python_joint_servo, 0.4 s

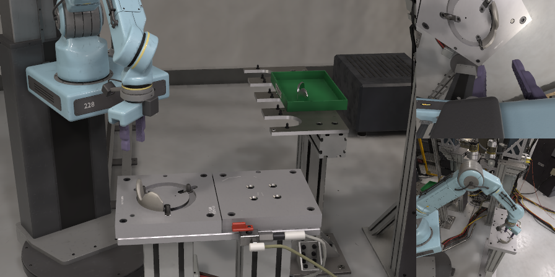R joints 15 44 2 91 -17 53 -51, 611 -138 904, 0 -1 -100, 42 -91 1, 43. Torso joints 518. Base. Camera 1778 -792 1508, -74 53 -42, 58 81 0
arm.servo_j([0.268, 0.766, 0.038, 1.581, -0.289, 0.924, -0.890])
arm.gripper.move(0.043)
torso.move(0.518)
base.move(0.000, 0.000, 0.000)

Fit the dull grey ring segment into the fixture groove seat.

arm.servo_j([0.288, 0.660, 0.043, 1.745, -0.271, 0.858, -0.882])
